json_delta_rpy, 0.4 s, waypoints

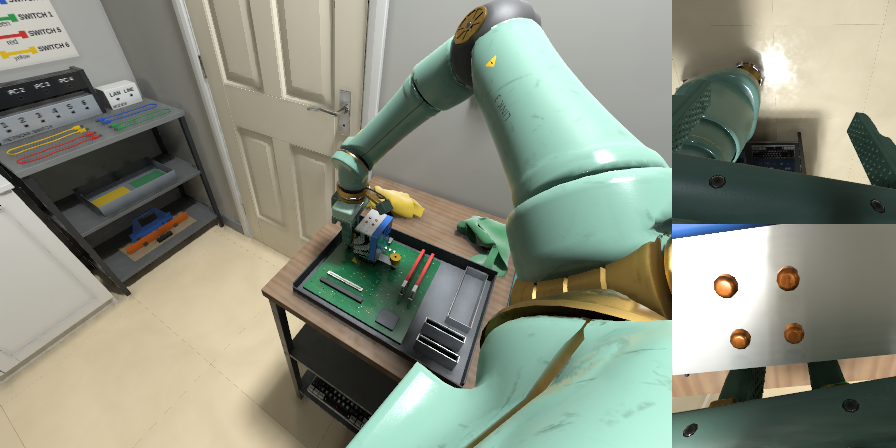R 466 -425 65, 0 0 -100, -34 94 0, 28. L 222 520 218, 1 0 -100, 100 0 1, 110. Base. Head -43 43. Camera 124 -56 566, 53 -50 -68, -68 -73 0

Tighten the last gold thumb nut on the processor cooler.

{"right": {"position": {"x": -0.4, "y": 0.6, "z": -0.4}, "rotation": {"roll": 0.0, "pitch": 0.0, "yaw": 33.9}}, "left": {"position": {"x": -0.1, "y": -0.2, "z": 0.1}}}
